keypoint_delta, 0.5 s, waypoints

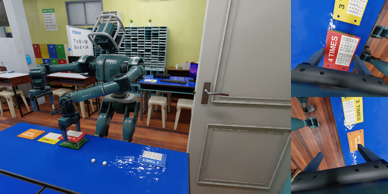R -655 379 869, 0 100 0, -25 0 -97, 110. L -409 479 705, 0 100 0, 26 0 97, 89. Base. Camera 540, 0 33 94, 100 -1 0

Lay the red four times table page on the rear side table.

R500500500 L678501454498500495502499503
